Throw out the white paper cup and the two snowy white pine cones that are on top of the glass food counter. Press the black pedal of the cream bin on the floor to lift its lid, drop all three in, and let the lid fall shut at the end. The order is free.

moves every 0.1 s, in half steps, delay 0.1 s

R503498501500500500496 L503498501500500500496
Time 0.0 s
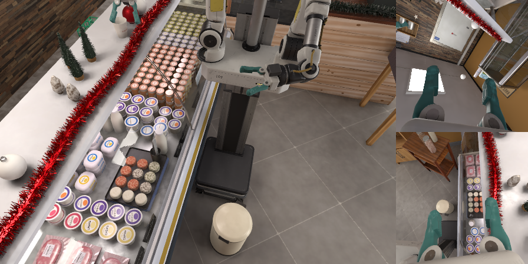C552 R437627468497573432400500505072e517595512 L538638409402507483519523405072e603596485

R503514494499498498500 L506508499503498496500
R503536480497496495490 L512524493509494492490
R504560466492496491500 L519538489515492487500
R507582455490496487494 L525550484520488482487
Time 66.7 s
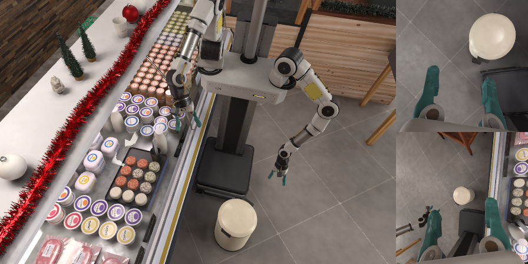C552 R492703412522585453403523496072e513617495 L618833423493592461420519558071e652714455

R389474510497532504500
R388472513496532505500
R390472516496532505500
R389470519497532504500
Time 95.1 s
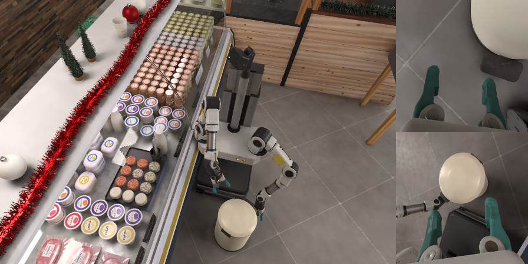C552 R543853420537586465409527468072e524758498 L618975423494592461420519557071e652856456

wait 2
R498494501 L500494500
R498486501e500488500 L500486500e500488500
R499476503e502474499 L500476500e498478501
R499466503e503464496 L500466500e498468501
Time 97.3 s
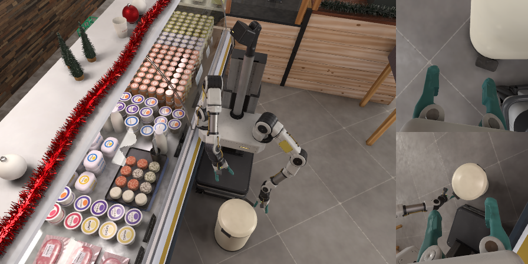C552 R543815420537586465409526468072e523721499 L618937423493592461420519557071e653818455

R499458503e500458500 L498458501e500460500
R498456501e500458500 L499456503e500458500
R498456501e500458500 L499456503e500458500
R499456503e500458500 L500456500e500458500
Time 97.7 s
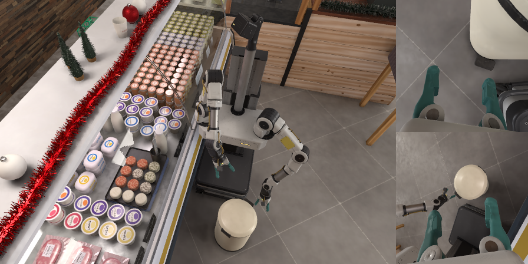C552 R543807420537586465409526468072e523713499 L618928423493592461420519557071e652810455

R499458503e502458499 L500458500e498460501
R499458503e502458499 L500458500e500458500
R498458501e500458500 L500456500e500458500
R498462501e501460497 L498460501e498462501
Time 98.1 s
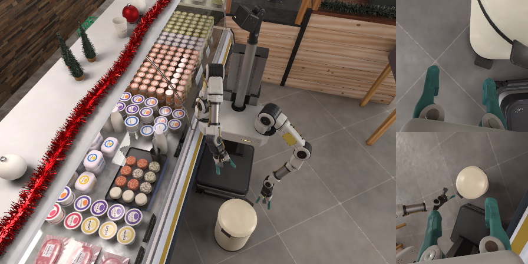C552 R543798420537586465409526468072e523703499 L618919423493592461420519557071e652801455

R498468501e504460491 L498468501e495470503
R499480503e503472494 L498480501e495482503
R499490503
hold
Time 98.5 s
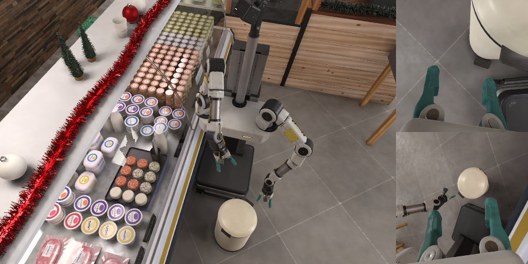C552 R543791419537586465409526468072e524696497 L618913423494592461420519557071e652794456

L501496502
hold
hold
hold
R499494503 L500494500
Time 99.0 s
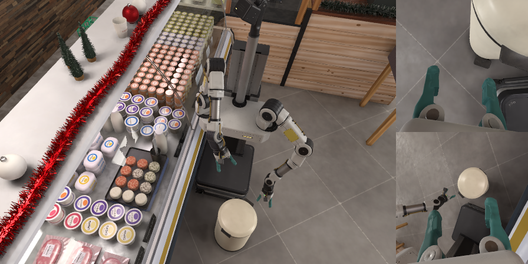C552 R543791420537586465409526468072e524696498 L618913423493592461420519557071e652794456

R499486503e500488500 L500486500e500488500
R499476503e502476499 L498476501e498478501
R498468501e503466496 L498466501e498468501
R499460503e502462499 L500460500e500460500
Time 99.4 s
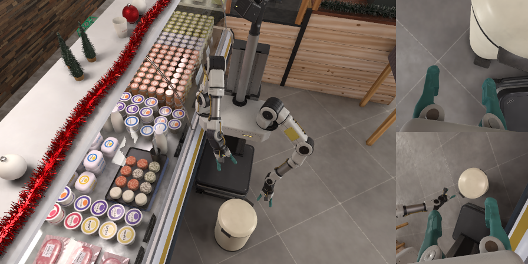C552 R543788420537586465409526468072e524693498 L618909423493592461420519557071e652791456

R499452503e497458504 L500452500e502454499
R499444503e493456508 L501442502e504446495
R498448501e496456505 L499448503e503450496
R498454501e500458500 L498456501e500458500
